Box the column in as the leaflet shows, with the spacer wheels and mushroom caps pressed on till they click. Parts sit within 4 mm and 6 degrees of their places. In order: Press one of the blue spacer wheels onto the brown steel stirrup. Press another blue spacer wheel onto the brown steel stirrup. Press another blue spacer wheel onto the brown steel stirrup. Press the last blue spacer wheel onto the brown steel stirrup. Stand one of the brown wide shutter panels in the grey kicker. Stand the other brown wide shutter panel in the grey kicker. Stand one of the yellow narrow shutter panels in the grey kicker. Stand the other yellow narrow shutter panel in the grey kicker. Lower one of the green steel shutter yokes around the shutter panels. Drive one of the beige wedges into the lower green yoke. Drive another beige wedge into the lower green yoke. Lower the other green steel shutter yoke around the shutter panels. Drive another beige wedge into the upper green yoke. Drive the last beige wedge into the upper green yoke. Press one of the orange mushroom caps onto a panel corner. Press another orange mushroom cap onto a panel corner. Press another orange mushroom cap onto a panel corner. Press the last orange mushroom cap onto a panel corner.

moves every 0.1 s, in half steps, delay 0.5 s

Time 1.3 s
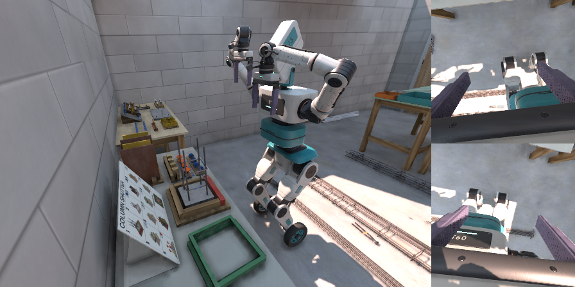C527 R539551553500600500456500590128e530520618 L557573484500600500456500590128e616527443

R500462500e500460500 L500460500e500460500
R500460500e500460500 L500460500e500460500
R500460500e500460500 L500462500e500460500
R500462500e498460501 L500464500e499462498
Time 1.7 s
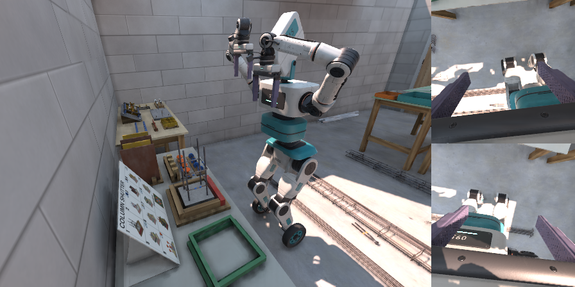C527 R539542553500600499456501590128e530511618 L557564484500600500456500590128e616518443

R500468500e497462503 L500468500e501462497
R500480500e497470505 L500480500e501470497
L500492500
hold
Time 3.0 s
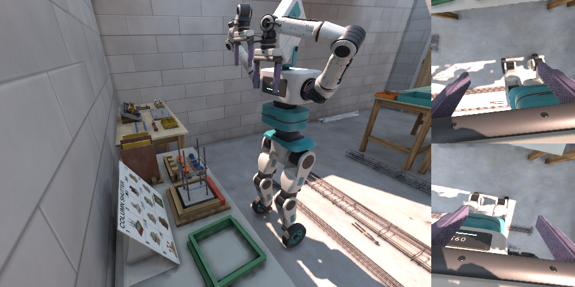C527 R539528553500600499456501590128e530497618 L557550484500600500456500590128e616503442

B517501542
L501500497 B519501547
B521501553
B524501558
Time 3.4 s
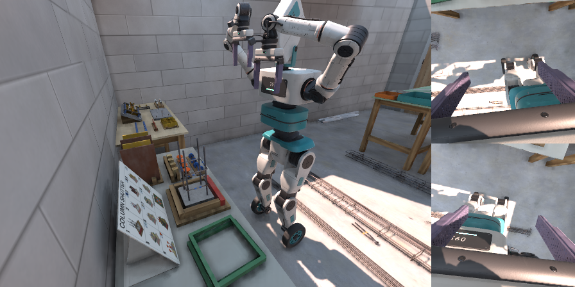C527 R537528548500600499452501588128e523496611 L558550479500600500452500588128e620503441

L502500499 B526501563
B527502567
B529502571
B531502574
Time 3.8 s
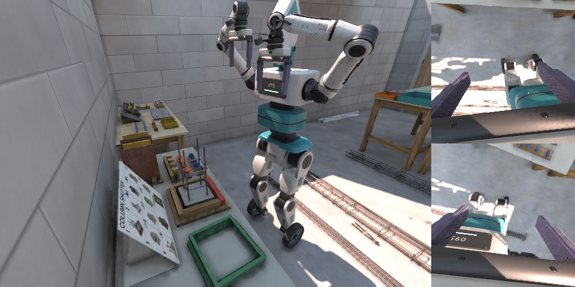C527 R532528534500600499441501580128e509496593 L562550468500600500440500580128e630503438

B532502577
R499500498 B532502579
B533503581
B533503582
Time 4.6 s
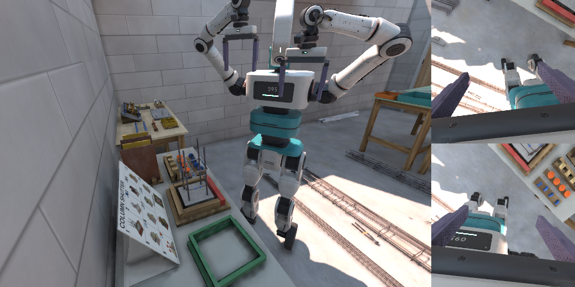C527 R529528484500600500412501547128e483496526 L584550438500600500412500547128e659503440

B532502577
B531502575
B529502572
B528502568
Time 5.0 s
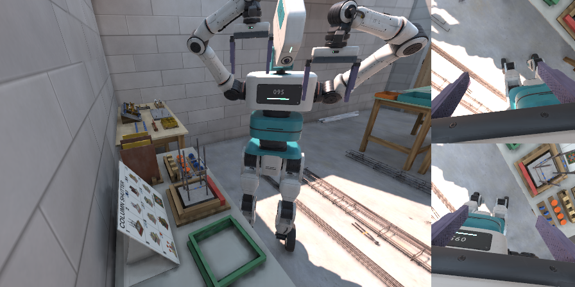C527 R538528456500600500403500523128e482496485 L603550426500600500403500523128e675503447

B526502563
B524502558
B522501553
B519500548
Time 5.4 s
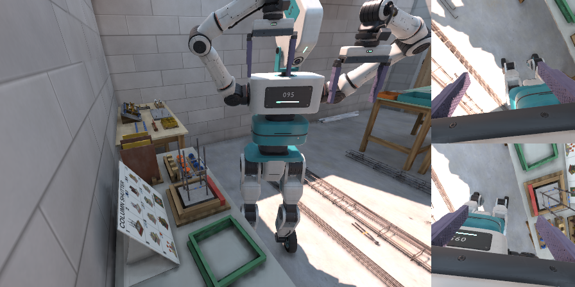C527 R552528433500600500400500499128e491496449 L622550419500600500400500499128e687503456

B517500542
B515501536
B512501529
L500500500 B509500522
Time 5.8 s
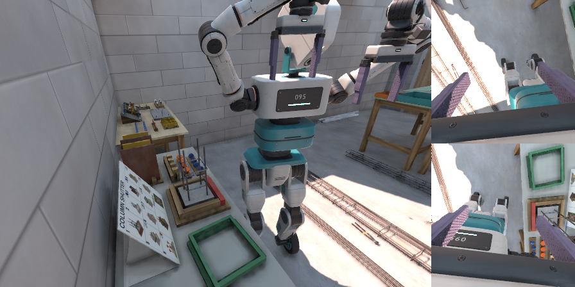C527 R567528417500600500402500480128e503496422 L639550417500600500402500480128e695503465

B506500515
R496500501 L496498499 B503500509
B501500502
B500500494
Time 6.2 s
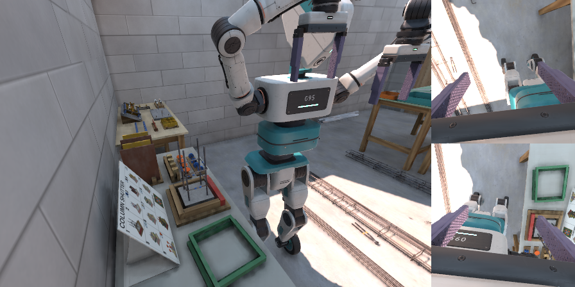C527 R578528409500600500405500468128e513496407 L650550417500600500405500468128e699503472

B501500487
B501500481
R499500498 B501500475
B502500468
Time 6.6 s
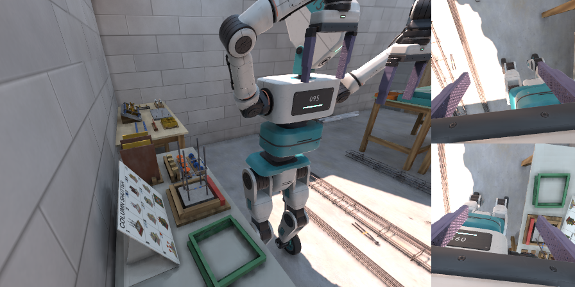C527 R582528407500600500406500465128e516496403 L653550418500600500407500464128e699503473

R498500501 B502500461
L499500498 B502500456
B502500450
B503500445
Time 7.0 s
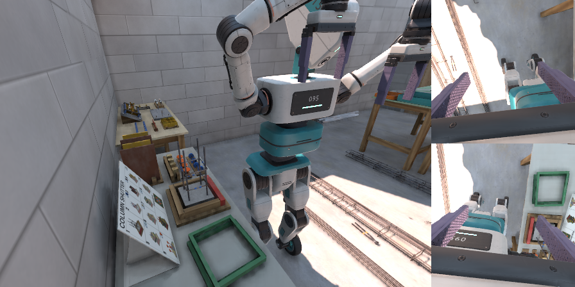C527 R579528407500600500405500469128e512496407 L650550415500600500405500469128e699503467

R498500501 B503500440
L497500499 B503499436
B503499431
L498500501 B503500428
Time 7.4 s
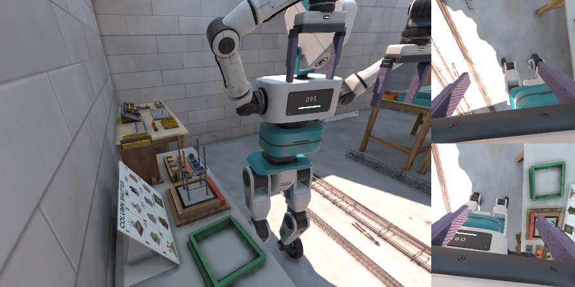C527 R569528407501600500402501481128e502497417 L641550406500600500402500481128e696503451

B503500425
B504500422
B504500420
B504500419
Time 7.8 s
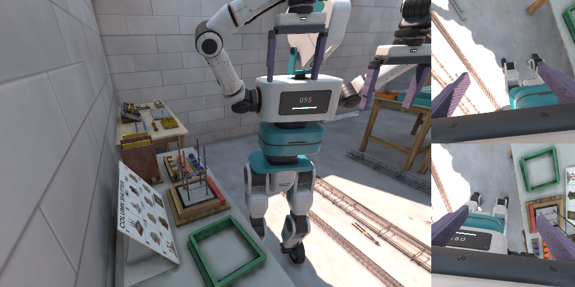C527 R556528411501600500400501500128e491497433 L626550396500600500400500500128e687503428

B503499418
B503499418
B504500418
B504500418
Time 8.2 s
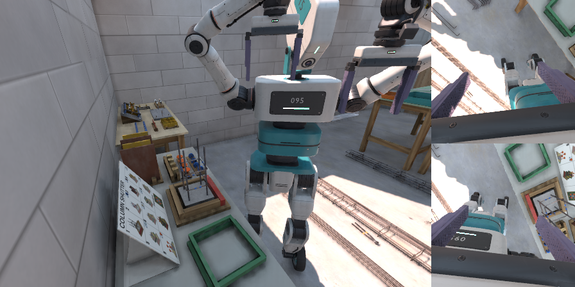C527 R540528418501600500403501524128e483497456 L605550387500600500403500523128e672503404

B504500420
B503500422
B503500424
B503500427
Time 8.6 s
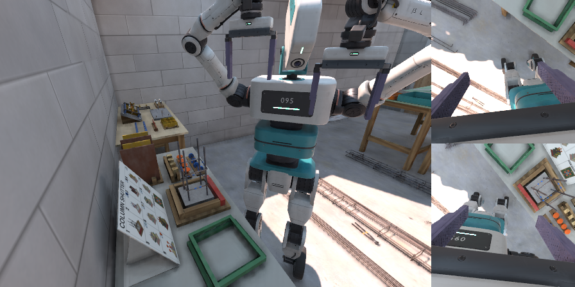C527 R525528431501600500412501548128e480497481 L580550384500600500412500547128e649503383

B504500431
B503500435
B503499439
B503499443
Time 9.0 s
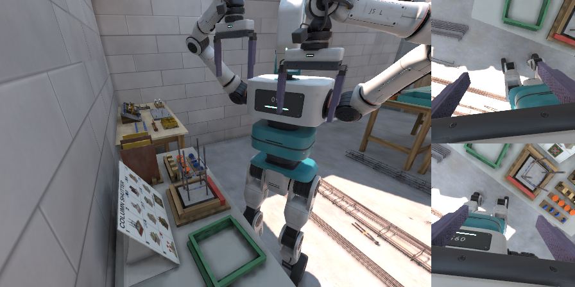C527 R515528445500600499426501568128e483497506 L557550387500600500426500568128e624503369

B502500448
B502500454
B502500461
B502500467
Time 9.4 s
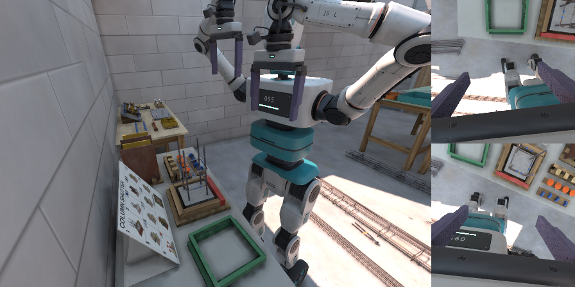C527 R509528460500600499442501582128e490497525 L537550394500600500442500582128e600503362

R499500498 B501500473
L501500497 B501500479
B500500486
B500500492
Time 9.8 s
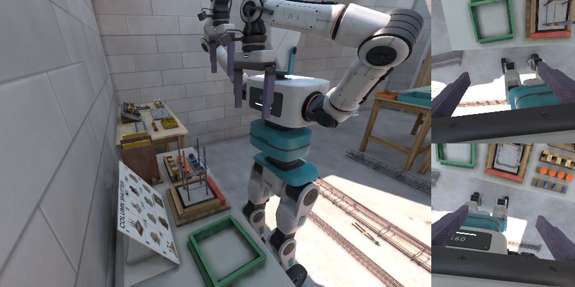C527 R507528471500600499456501590128e497497537 L525550401500600500455500589128e583503361

hold
hold
hold
hold
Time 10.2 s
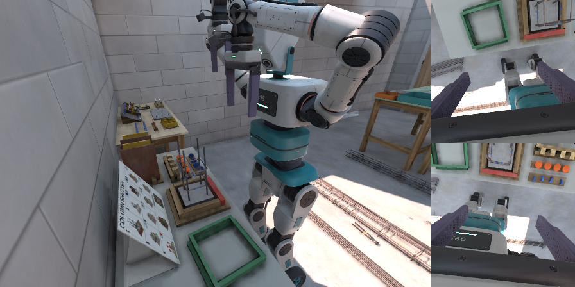C527 R506528476500600499463501593128e502497542 L519550406500600500462500593128e575503360

R501502497497502497500
R504506494493508492500
R508510491491514486500
R510514486487520481500
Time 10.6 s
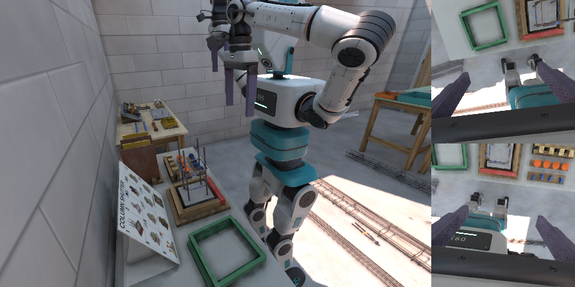C527 R506528477500600499463501593128e502497543 L518550406500600500463500593128e574503360

R515514482485526473500
R520512479482532466500
R521508474480538458500
R522502470479544450500
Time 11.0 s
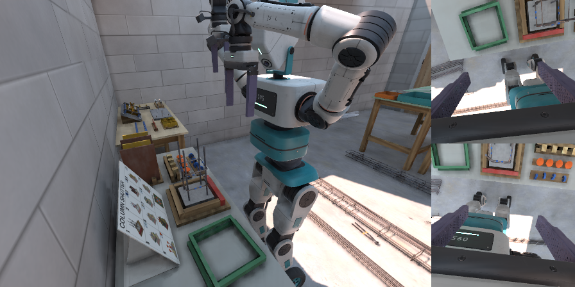C527 R507529476504600496467505594128e501498545 L518550406500600500463500593128e574503360

R521494468481550441500
R518482465482556432500
R510468465485560423500
R495456466490562411500
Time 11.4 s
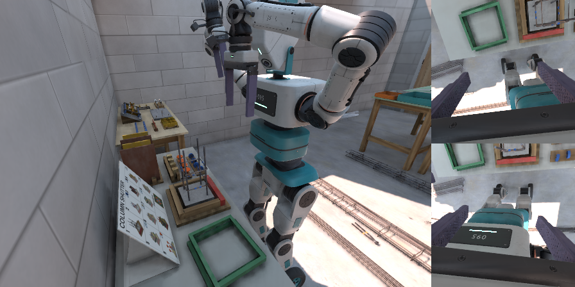C527 R511532471523595481492522597128e497504552 L518550406500600500463500593128e574503360

R475446468493564401500
R450440476495564390500
R424440485499564380500
R394448497500560372500
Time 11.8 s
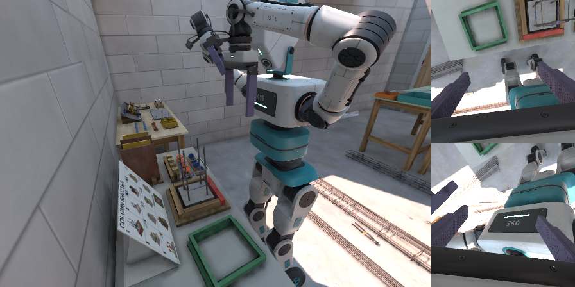C527 R515529464550572452543527586128e493516563 L518550406500600500463500593128e574503360

R367464512499556361500
R342490531498552353500
R327524550495548350500
R324564568488546348500
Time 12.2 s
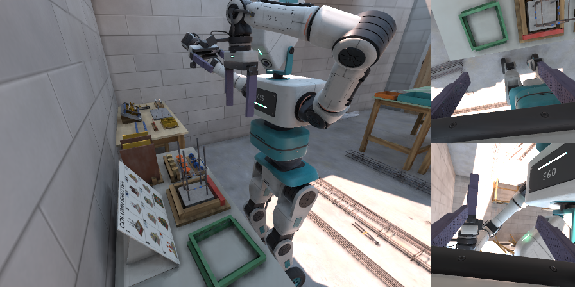C527 R506517458557523421582477552128e495532577 L518550406500600500463500593128e574503360

R332604585483544346500
R352644599477542346500
R381678611472544351500
R412702617473546361500
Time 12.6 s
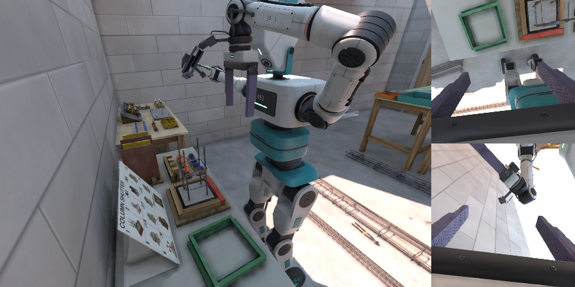C527 R474512463516478404529408526128e505548590 L518550406500600500463500593128e574503360

R438712619482550380500
R458708621498550404500
R473700623518544427500e531506505
R489690621535534440500e516498503
